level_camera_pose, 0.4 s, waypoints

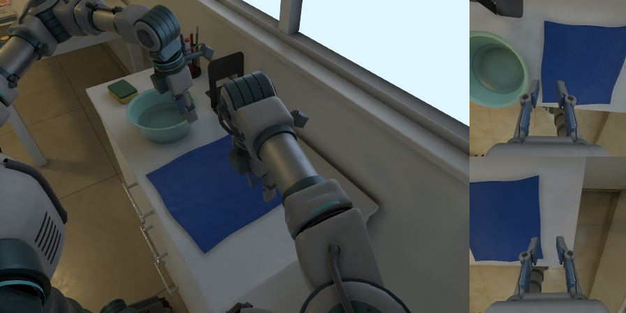R 40 497 412, 12 99 9, 59 0 -81, 32. L -127 493 644, 13 99 9, 59 0 -81, 31. Camera 1499, -2 71 70, 100 2 0
R510624353512599509559500419032 L468623411513599509559500419031

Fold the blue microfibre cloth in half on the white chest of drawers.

R523641376528594520558500419032 L489640423528594520557500418032
